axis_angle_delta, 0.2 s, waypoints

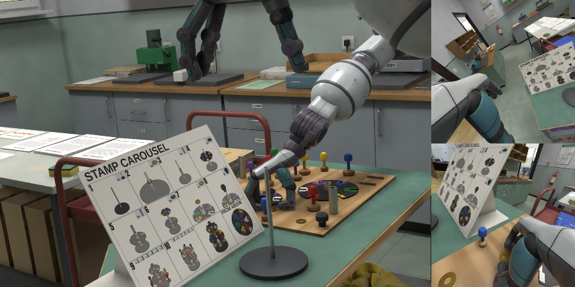R 704 -47 7, -10 36 -93, 97 26 0, 21, tips 25 30 132, 26 87 134, 8 55 93. L 510 605 489, 0 0 -100, -100 0 0, 119, tips 21 14 152, 30 -130 154, 6 -130 154. Base. Camera 241 1377 590, 38 -89 -25, -93 -37 -10

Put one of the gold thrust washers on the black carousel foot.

right position: -0.1 0.1 -0.1; rotation: 0.18 0.25 -0.95 0.1; gripper: 1.5; thumb: 0.0 0.4 0.1; index: 0.0 -0.4 0.1; middle: 0.0 0.0 -0.1
left position: 0.1 0.0 0.0
base: 0.0 0.0 0.0
